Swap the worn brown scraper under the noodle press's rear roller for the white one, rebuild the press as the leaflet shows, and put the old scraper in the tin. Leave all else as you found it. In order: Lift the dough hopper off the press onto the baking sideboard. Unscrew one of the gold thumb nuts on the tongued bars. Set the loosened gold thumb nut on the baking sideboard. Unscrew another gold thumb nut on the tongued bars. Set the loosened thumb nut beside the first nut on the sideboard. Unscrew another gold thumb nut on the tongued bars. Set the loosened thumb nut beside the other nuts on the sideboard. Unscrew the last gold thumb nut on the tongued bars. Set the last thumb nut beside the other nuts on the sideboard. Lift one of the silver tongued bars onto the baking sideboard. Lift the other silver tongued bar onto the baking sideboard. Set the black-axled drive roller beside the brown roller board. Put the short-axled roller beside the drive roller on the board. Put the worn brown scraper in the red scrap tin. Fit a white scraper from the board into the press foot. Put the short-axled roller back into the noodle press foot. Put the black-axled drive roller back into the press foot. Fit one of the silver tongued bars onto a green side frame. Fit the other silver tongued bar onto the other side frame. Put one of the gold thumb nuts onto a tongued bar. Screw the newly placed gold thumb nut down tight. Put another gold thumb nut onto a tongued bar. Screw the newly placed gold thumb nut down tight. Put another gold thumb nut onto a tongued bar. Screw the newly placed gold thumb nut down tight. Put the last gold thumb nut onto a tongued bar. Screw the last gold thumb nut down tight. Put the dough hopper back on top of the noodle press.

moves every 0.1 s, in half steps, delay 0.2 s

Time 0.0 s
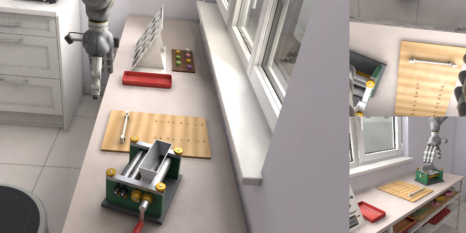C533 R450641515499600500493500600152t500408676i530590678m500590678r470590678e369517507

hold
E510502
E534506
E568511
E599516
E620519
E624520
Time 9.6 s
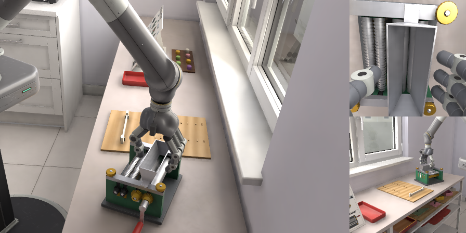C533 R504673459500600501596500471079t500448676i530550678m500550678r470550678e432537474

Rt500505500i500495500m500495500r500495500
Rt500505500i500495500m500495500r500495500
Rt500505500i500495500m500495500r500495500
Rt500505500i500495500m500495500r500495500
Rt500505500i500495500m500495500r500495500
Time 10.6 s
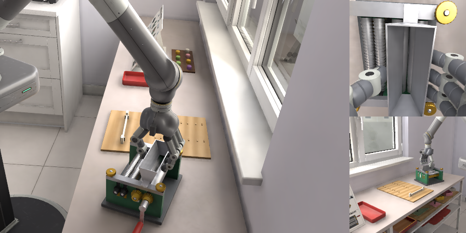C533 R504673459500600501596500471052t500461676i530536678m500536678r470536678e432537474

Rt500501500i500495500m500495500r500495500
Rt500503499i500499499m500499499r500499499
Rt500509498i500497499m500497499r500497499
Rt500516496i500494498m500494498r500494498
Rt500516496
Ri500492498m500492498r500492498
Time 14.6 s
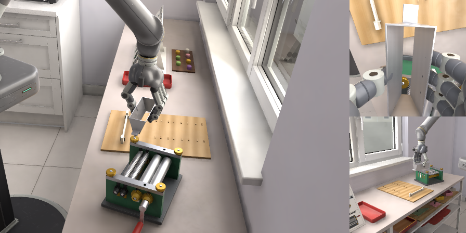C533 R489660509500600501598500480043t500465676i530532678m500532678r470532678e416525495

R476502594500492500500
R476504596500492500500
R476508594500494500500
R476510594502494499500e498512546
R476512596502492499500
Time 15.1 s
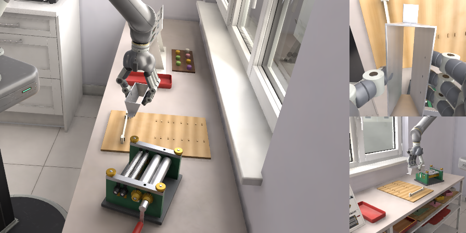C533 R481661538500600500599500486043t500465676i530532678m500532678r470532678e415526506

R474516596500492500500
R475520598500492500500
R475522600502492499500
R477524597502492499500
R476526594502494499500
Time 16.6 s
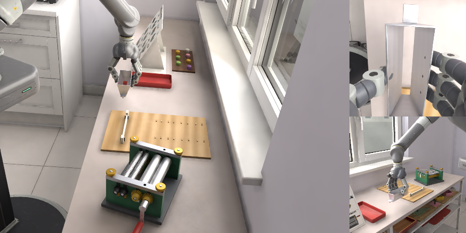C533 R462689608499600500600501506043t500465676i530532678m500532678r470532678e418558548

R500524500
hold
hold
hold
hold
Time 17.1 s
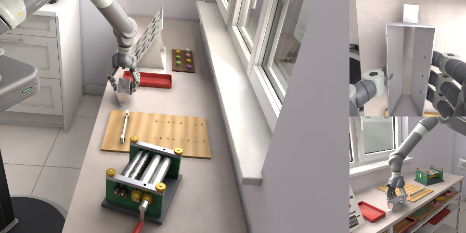C533 R461698611500600501600500507043t500465676i530532678m500532678r470532678e419563550

hold
R500500500
R500502500
R500504500
R500504500
R499504498
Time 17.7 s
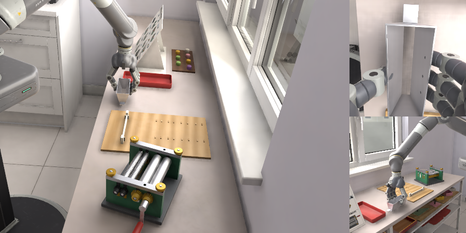C533 R461699611500600501600500507043t500465676i530532678m500532678r470532678e419563550

R499504498
R500504500
R500504500
R499504498
R499504498
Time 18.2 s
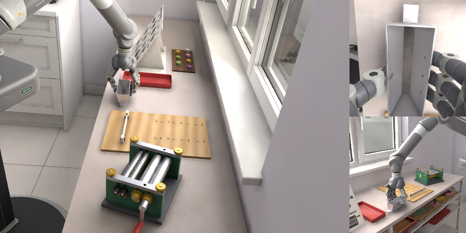C533 R461700611500600501600500507043t500465676i530532678m500532678r470532678e419564550

R500504500
R500504500
R500498500
hold
hold
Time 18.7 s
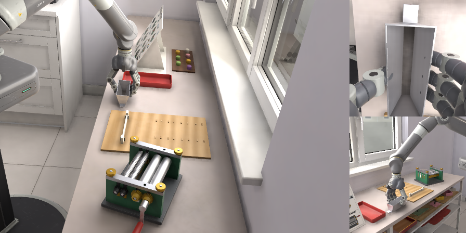C533 R461701611500600501600500507043t500466676i530532678m500532678r470532678e420565550

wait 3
R498500499t500510497i500495499m500495499r500495499
Rt500503500i500498500m500498500r500498500
Rt500499500i500501500m500501500r500501500
Rt500498500i500502500m500502500r500502500
R500500500t500497500i500504500m500504500r500504500
Rt500496500i500505500m500505500r500505500
Rt500488500i500512500m500512500r500512500
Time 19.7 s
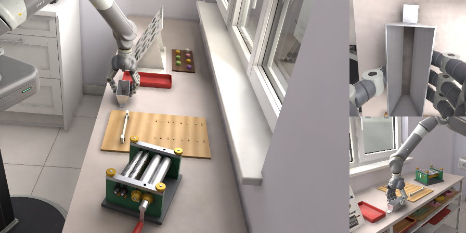C533 R461701611500600501600500507048t500463676i530534678m500534678r470534678e420565550

hold
Rm500508500r500508500
Rt500496500
hold
hold
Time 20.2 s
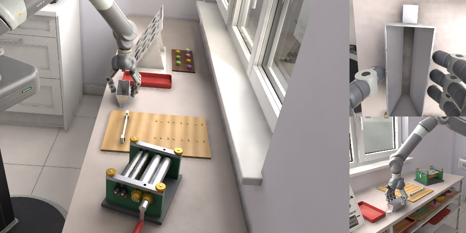C533 R461701611500600501600500507070t500452676i530546678m500546678r470546678e420565550

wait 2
R500478500
R500454500
R499432498
R501424496
R504432491498502501500
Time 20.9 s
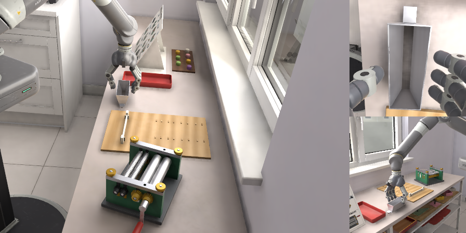C533 R461690610500600501600500507071t500452676i530546678m500546678r470546678e418559548

R506446478
R512454453498502501500
R520458428500504500500
R524462413
R526468404499504502500
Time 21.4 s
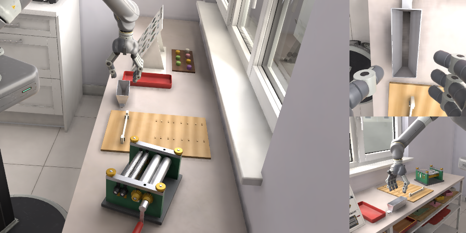C533 R464677600500600501600500505071t500452676i530546678m500546678r470546678e416546539

R526476406499504502500
R526480412500504500500
R525484417500504500500
R526486420498506501500
R529486422498506501500
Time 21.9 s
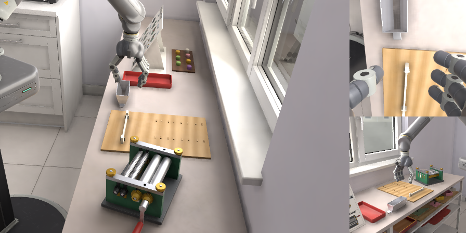C533 R473670573500600501600500501071t500452676i530546678m500546678r470546678e417536524

R527486424498504501500
R527488422498504501500
R528488420500506500500
R528488420
R530488419498504501500
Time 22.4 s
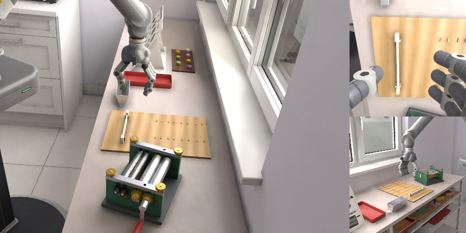C533 R480667554500600501600500496071t500452676i530546678m500546678r470546678e418531514

R530492419498506501500
R530492419
R530492419500504500500
R532494419500506500500
R534496418
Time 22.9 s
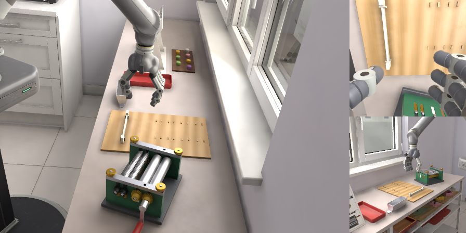C533 R489664529500600501600500492071t500452676i530546678m500546678r470546678e420529503

R532496421500504500500
R526498435500504500500
R517500454498504501500
R510500477
R504498493
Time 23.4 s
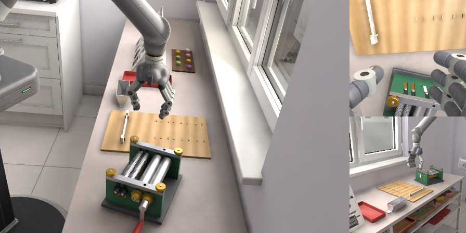C533 R496664513500600501599501488071t500452676i530546678m500546678r470546678e423530496

hold
hold
Ri500501500m500501500r500501500
Rt500493502i500513502m500507502r500511501
Rt500479504i500535501m500521503r500532501
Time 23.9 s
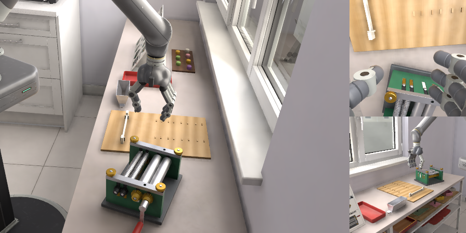C533 R497663512500600500599500488072t500451676i530546678m500546678r470546678e423530496

Rt500465503i500558492m500535502r500553495
Rt500464498i500553486m500536498r500558485
Ri500539482m500525497r500543482
Rt500485496i500520487r500520488
Ri500512491m500504499r500513490
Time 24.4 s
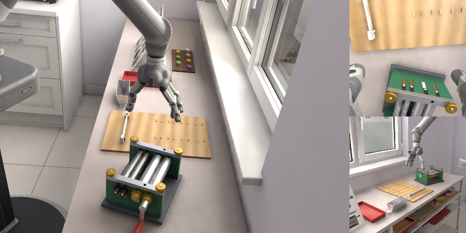C533 R497663512500600500599500488149t500414678i530609668m500587679r470611668e423530496

Rt500496499i500507495r500509493
Rt500503500i500507495m500496500
R497500497500492500500t500512500m500488500
R492500492500484500500
R488500487500478500500t500510499m500490499
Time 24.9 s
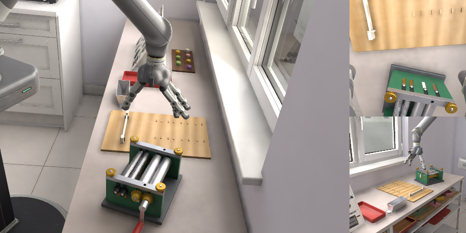C533 R496663511500600500600500492144t500415677i530625657m500582679r470623659e423530495

R488500485500472500500t500508499m500490499
R487502483500468500500t500507499m500489499
R487502483500468500500t500506500m500489500
R487502481500468500500t500507500m500488500
R487502483500466500500t500507500m500487500
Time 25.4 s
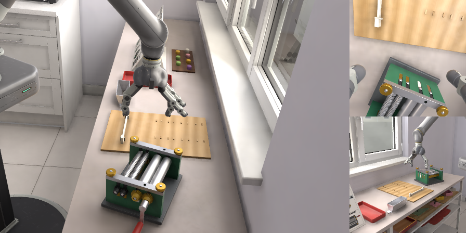C533 R493664507500600500598500518119t500425676i530625657m500568678r470623659e422528491

R488502480501468502500t500508500m500488500
R489502482501468502500t500508500m500488500
R489504482500468500500t500509500m500488500
R488504480500468500500t500509500m500488500
R488502480500468500500t500510500m500488500
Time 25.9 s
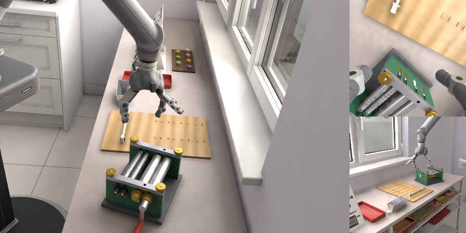C533 R489665502500600500586500551088t500437676i530625657m500548678r470623659e421527486

R491502482500468500500t500510500m500489500
R490504480500468500500t500510500m500495500
R488506480500468500500t500509500m500495500
R490506480500470500500t500511500
R491506482500470500500t500512500
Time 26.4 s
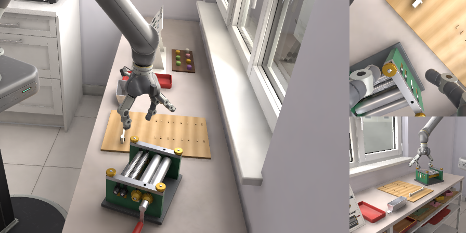C533 R487666496500600500568500573065t500449676i530625657m500537678r470623659e419526481

R493510481501468502500t500512500m500499500
R492514479501468502500t500502499i500499501m500496499
R494520479500468500500t500505499i500497503m500489498r500499501
R494522479499468498500t500502500i500499500m500498500r500502498
R494520485500476500500t500509499i500498502m500493499r500499500
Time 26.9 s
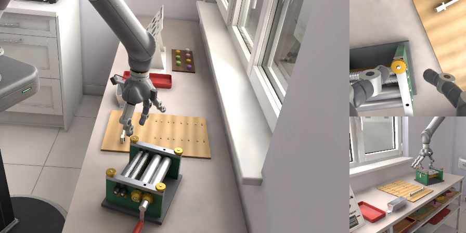C533 R485669491499600500542500591048t500459676i530624657m500531677r470623659e420527476

R495514489500484500500t500502500i500502498m500507501r500502498
R498506492500490500500t500501500m500506501r500504496
Rr500503497
R500500500i500502498r500505496
Rr500503497
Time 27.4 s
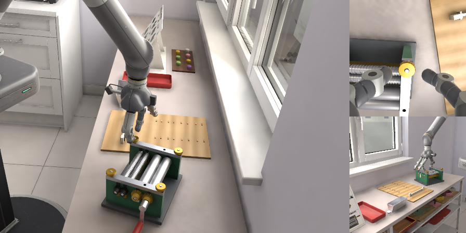C533 R484672488499600500528500596047t500464676i530622659m500534678r470620661e422528473

Rt500504500m500496500r500505496
R500504500t500502500i500502498m500496499r500503497
R499510498t500507499i500499500m500489498r500501499
R501516498t500501500i500503497m500498500r500503497
R499520498t500506499i500502498m500491498r500502498
R499516498t500500501i500503497m500503501r500505496
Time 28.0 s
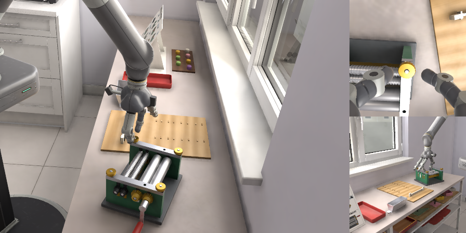C533 R484674488499600500529500596035t500468675i530619662m500527677r470620661e423529473

R499512498i500503497
Ri500503497
Ri500507494r500504496
hold
hold
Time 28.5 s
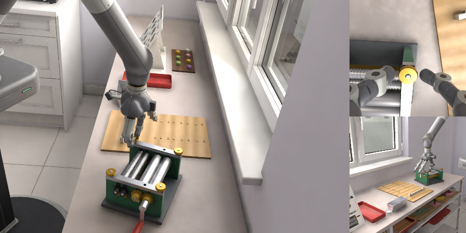C533 R484677487499600500529500596038t500468676i530618663m500529678r470622659e425530473

Rt500506499m500496500r500503497
hold
Rt500506500m500496500
Rt500505500m500496500
Rt500504500m500496500
